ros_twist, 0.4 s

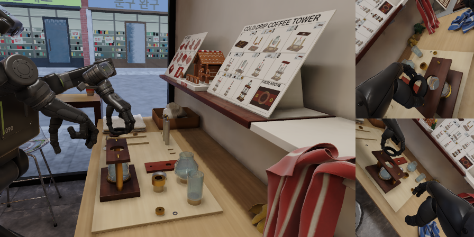R 362 -180 1033, 0 1 -100, 82 57 0, 63, tips 15 8 125, 24 85 126, 6 86 126, -10 40 66, -22 39 59. L 413 98 990, 0 1 -100, -94 34 0, 60, tips 15 -9 125, 24 -84 125, 6 -84 125, -10 -42 56, -22 -42 51. Base. Camera 642 -770 1281, 0 96 -27, 100 1 2

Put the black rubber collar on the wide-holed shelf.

right_twist: {linear: {x: 0.000, y: -0.002, z: 0.000}, angular: {x: 0.00, y: 0.00, z: 0.00}}
right_gripper: {position: 0.063}
right_thumb: {thumb_x: 0.000, thumb_y: 0.000, thumb_z: 0.000}
right_index: {index_x: 0.000, index_y: 0.000, index_z: 0.000}
right_middle: {middle_x: 0.000, middle_y: 0.000, middle_z: 0.000}
right_ring: {ring_x: 0.000, ring_y: 0.000, ring_z: 0.000}
right_little: {little_x: 0.000, little_y: 0.000, little_z: 0.000}
left_twist: {linear: {x: -0.006, y: -0.080, z: -0.085}, angular: {x: 0.01, y: 0.00, z: 0.00}}
left_gripper: {position: 0.045}
left_thumb: {thumb_x: 0.000, thumb_y: 0.000, thumb_z: 0.000}
left_index: {index_x: 0.000, index_y: 0.000, index_z: 0.000}
left_middle: {middle_x: 0.000, middle_y: 0.000, middle_z: 0.000}
left_ring: {ring_x: 0.000, ring_y: 0.000, ring_z: 0.000}
left_little: {little_x: 0.000, little_y: 0.000, little_z: 0.000}
cmd_vel: {linear: {x: 0.000, y: 0.000}, angular: {z: 0.000}}
